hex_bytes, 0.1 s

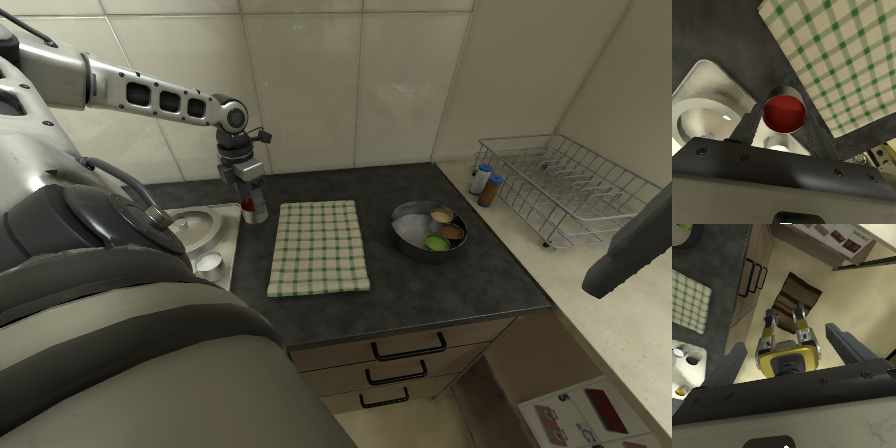R 203 125 47, 0 100 0, 70 0 -72, 110. L -205 382 485, 0 100 -1, 73 0 -69, 58. Base. Head 46 43. Camera 1363, 0 68 73, 100 0 0

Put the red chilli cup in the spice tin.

8008008008008008000008D88908097FB7F884A7FB800800800800800
